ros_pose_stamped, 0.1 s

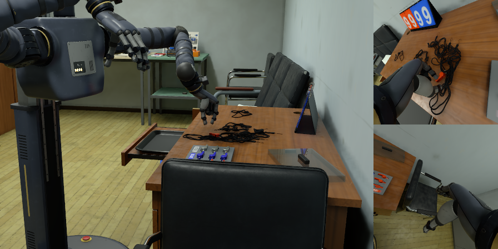R 471 -236 1116, 0 0 -100, 100 0 0, 96, tips 15 -12 123, 21 106 124, 4 106 125, -13 107 122, -28 104 102. L 437 359 836, 2 -7 -100, -49 -87 5, 8, tips 15 -31 125, 15 -63 125, 6 -44 74, -10 -40 66, -21 -39 60. Base. Camera 1122 -1148 1234, -45 86 -24, 89 46 1
right_pose: {position: {x: 0.4707, y: -0.2359, z: 1.1164}, orientation: {x: -0.707, y: -0.707, z: 0.000, w: 0.000}}
right_gripper: {position: 0.0960}
right_thumb: {thumb_x: 0.0150, thumb_y: -0.0120, thumb_z: 0.1231}
right_index: {index_x: 0.0211, index_y: 0.1057, index_z: 0.1242}
right_middle: {middle_x: 0.0040, middle_y: 0.1062, middle_z: 0.1253}
right_ring: {ring_x: -0.0125, ring_y: 0.1067, ring_z: 0.1216}
right_little: {little_x: -0.0282, little_y: 0.1044, little_z: 0.1022}
left_pose: {position: {x: 0.4373, y: 0.3594, z: 0.8359}, orientation: {x: 0.967, y: -0.251, z: 0.016, w: 0.030}}
left_gripper: {position: 0.0076}
left_thumb: {thumb_x: 0.0149, thumb_y: -0.0308, thumb_z: 0.1247}
left_index: {index_x: 0.0152, index_y: -0.0631, index_z: 0.1253}
left_middle: {middle_x: 0.0059, middle_y: -0.0438, middle_z: 0.0742}
left_ring: {ring_x: -0.0098, ring_y: -0.0402, ring_z: 0.0659}
left_little: {little_x: -0.0215, little_y: -0.0389, little_z: 0.0598}
base: {forward: 0.0000, left: 0.0000, turn_left: 0.000}

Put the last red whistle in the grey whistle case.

right_pose: {position: {x: 0.4710, y: -0.2363, z: 1.1163}, orientation: {x: -0.707, y: -0.707, z: 0.000, w: 0.000}}
left_pose: {position: {x: 0.4274, y: 0.3918, z: 0.8366}, orientation: {x: 0.982, y: -0.184, z: 0.008, w: 0.034}}
left_gripper: {position: 0.0074}
left_thumb: {thumb_x: 0.0147, thumb_y: -0.0303, thumb_z: 0.1246}
left_index: {index_x: 0.0145, index_y: -0.0631, index_z: 0.1254}
left_middle: {middle_x: 0.0057, middle_y: -0.0439, middle_z: 0.0743}
left_ring: {ring_x: -0.0098, ring_y: -0.0402, ring_z: 0.0657}
left_little: {little_x: -0.0211, little_y: -0.0390, little_z: 0.0595}
base: {forward: 0.0002, left: 0.0000, turn_left: 0.000}
